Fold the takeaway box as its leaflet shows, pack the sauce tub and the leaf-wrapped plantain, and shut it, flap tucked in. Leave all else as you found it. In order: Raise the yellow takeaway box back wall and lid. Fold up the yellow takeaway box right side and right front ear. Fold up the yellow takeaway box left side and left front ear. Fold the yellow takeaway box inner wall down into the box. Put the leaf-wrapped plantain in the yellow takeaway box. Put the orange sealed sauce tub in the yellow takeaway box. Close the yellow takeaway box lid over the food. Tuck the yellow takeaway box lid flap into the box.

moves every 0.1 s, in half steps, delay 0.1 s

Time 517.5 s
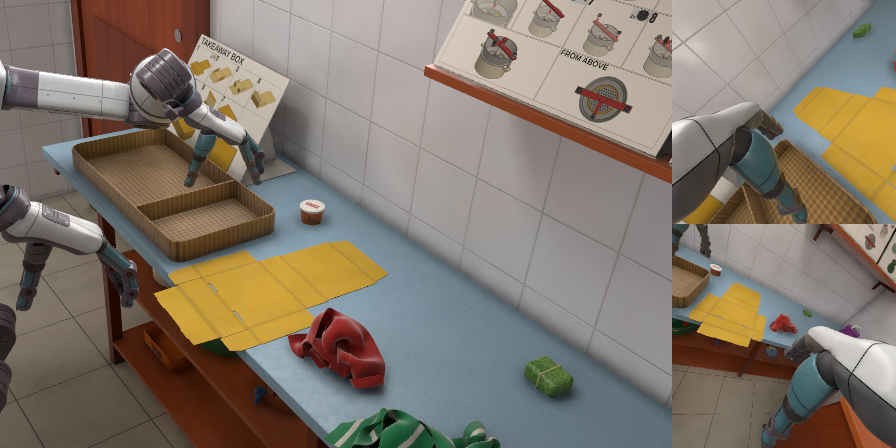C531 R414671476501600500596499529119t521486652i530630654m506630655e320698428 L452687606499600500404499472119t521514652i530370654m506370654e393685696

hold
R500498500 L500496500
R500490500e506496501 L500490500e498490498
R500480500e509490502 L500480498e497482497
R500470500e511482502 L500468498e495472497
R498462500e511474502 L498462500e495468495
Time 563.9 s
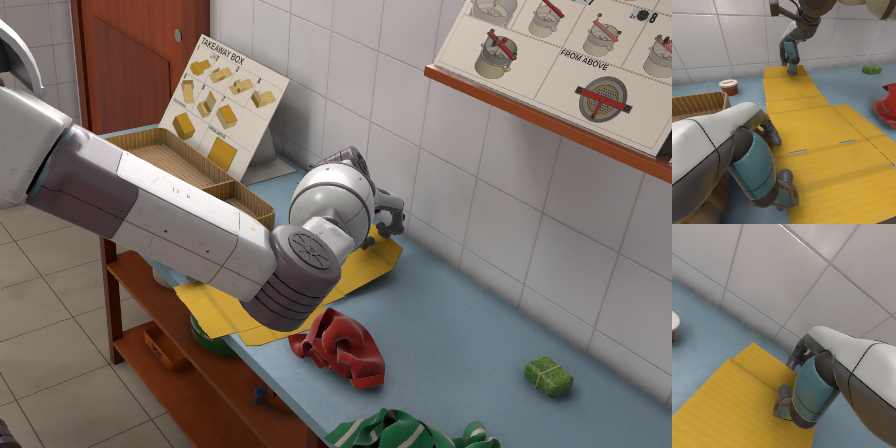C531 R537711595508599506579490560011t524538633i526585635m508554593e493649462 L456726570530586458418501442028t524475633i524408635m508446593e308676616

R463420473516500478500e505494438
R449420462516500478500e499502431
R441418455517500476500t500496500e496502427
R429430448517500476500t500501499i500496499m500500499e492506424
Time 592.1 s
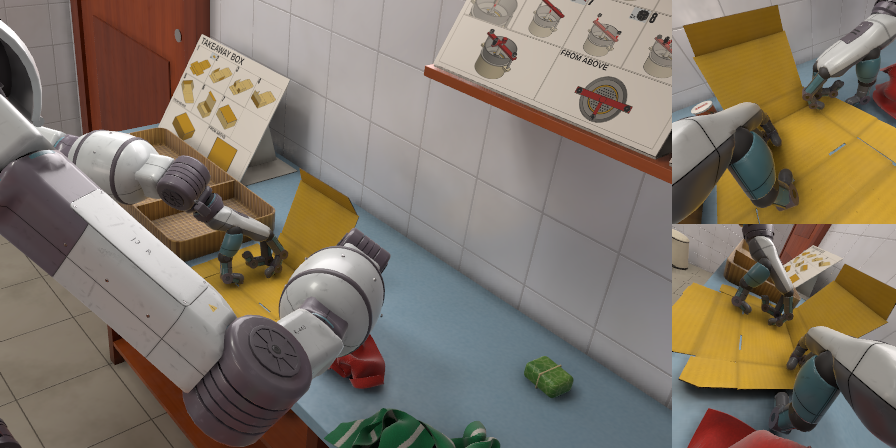C531 R508724546498599510478490597027t525525633i525592635m509554593e484651412 L473727569516594471412500453027t524475633i525409635m509446593e333676617

hold
hold
hold
Lt497502502
R504506501
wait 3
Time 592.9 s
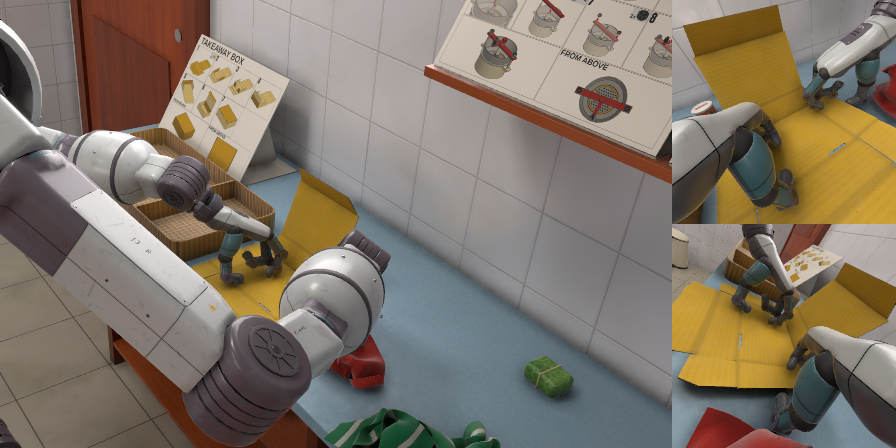C531 R508725546498599510478490597028t524525633i525592635m509554593e484651412 L473727569516594471412500453027t524475633i525409635m509446593e334676617

R499502506
R495502513
R490494521 Li499495502
R484486522
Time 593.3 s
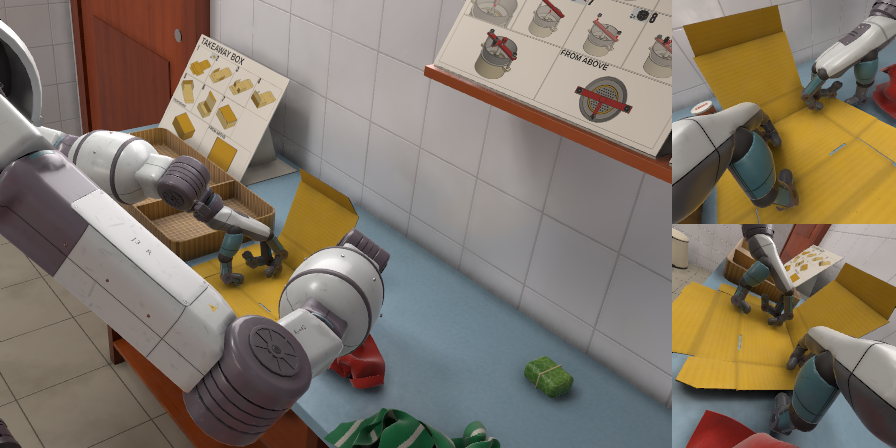C531 R508725547498599510478490597028t524525633i525592635m509554593e484651413 L473727569516594471412500453027t524475633i525408635m509446593e334676617

R478476521500502500500
R471476517500504500500
R460476513500508500500 Lt498503502
R453482508500512500500
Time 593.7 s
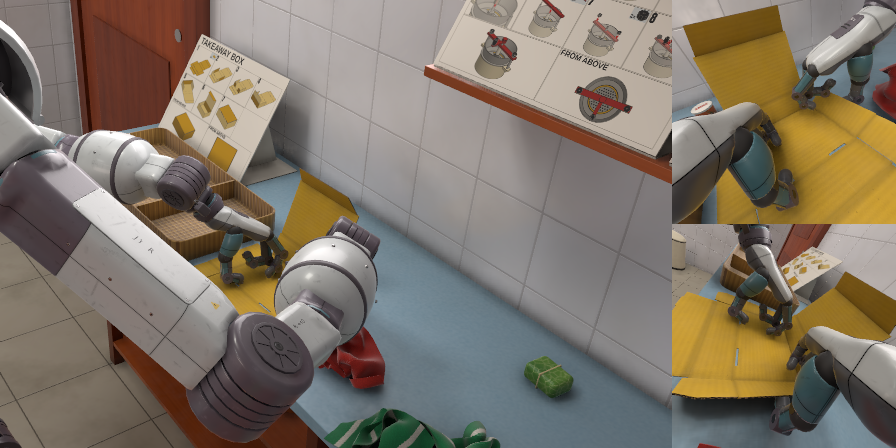C531 R502720551498599510480490597028t524524634i525592635m509554593e485651413 L473727569516594471412500453028t524475633i524408635m509446593e334676617

R450490517500518500500
R458496521500520500500
R473506498500508502500t501500499
R486516464500492502500t502500499
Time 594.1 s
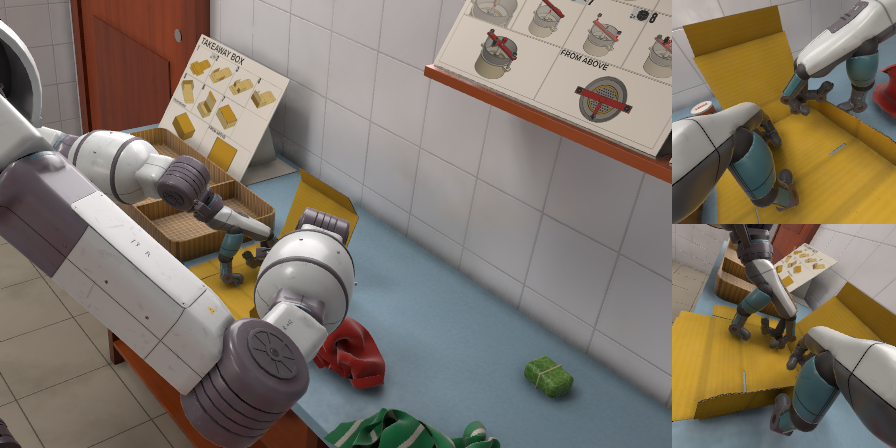C531 R493717554499599510491490599028t523524634i525592635m509554593e483652412 L473727569516594471412500453028t524475633i524408635m509446593e334676617

R488518443500484500500
R479516441500484500500
R466518446e492476453 Lt498502501
R458510458500502502500t500500501 Li499496501
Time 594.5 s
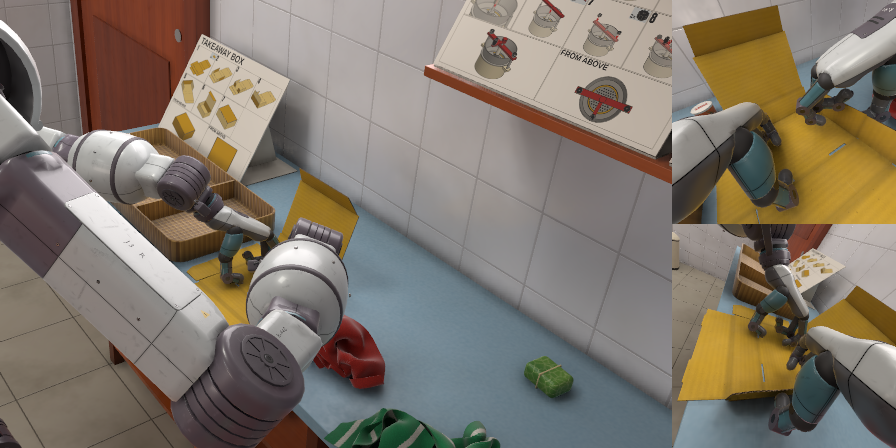C531 R489720543499599510481490598028t525524633i525592635m509554593e481648402 L473727569515594471412500453028t524475633i524408635m509446593e334676617

R455506481500518500500
R457500507500528500500
R474492538500532500500
R496490558500532500500 Li499497502
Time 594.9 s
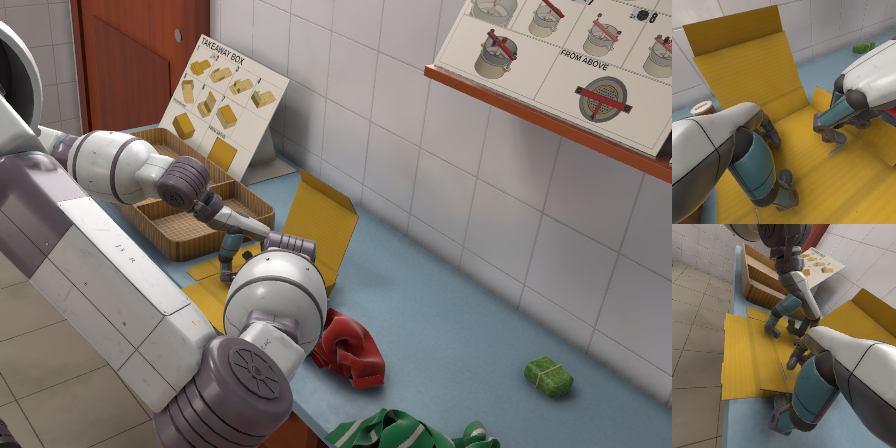C531 R481721540500599510491490599029t524524634i525592635m509554593e479648398 L473727569515594471412500453028t524475633i524408635m509446593e334676617

R518492564500528500500t499501499
R531494557500524500500
R532496542500518500500
R526498527500512498500 Lt499502502
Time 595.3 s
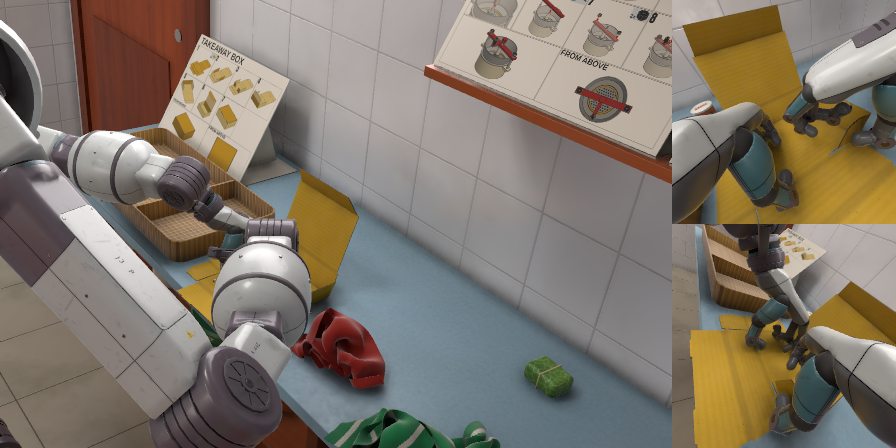C531 R482719551501599510511490599028t524525633i525592635m509554593e476658406 L473727569515594471412500453028t524476633i525408635m509446593e334676617

R515500513
hold
hold
hold
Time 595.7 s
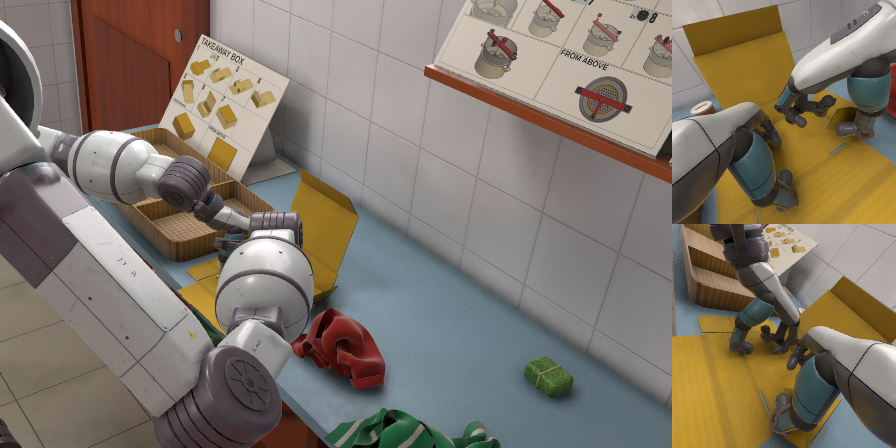C531 R485718554502599510516490598028t524525633i525592635m509554593e476660410 L473727569515594471412500453028t524476633i525408635m509446593e334676617

R498480500
R498456498
R509434494498494500500
R525434491492486502500 Li499497502
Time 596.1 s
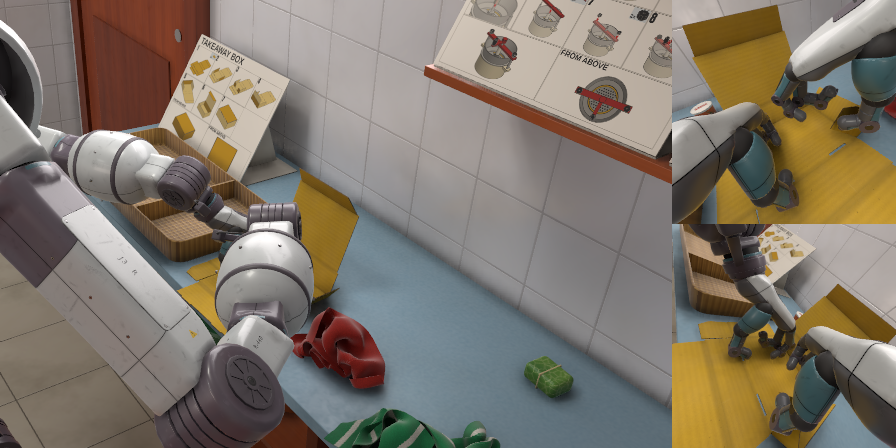C531 R485712554502599510516489598028t524525633i525592635m509554593e477659409 L473727569515594471412500453028t524476633i525408635m509446593e334676617

R543448491488478503500
R548470494486474503500
R544486495488476503500t501500500 Lt499502502i499497502
R530492496490484502500
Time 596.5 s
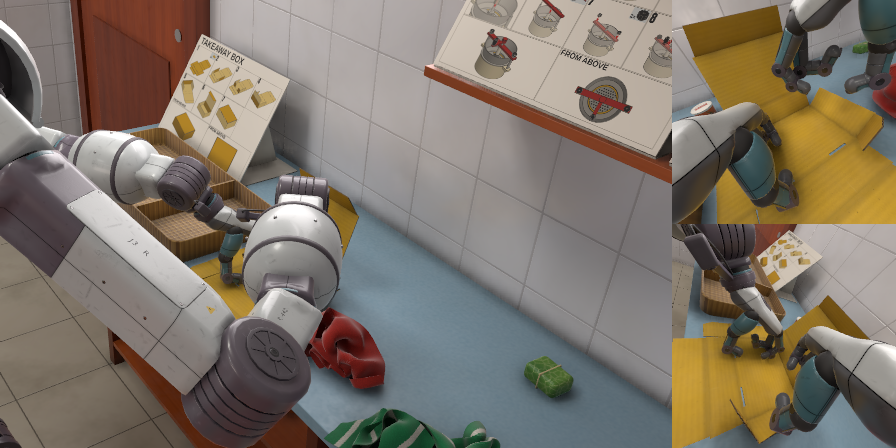C531 R492703551501600503501497600028t524525633i525592635m509554593e484650411 L473727569516595471412500453028t524476633i525408635m509446593e334676617

R516496499494492501500
hold
hold
hold
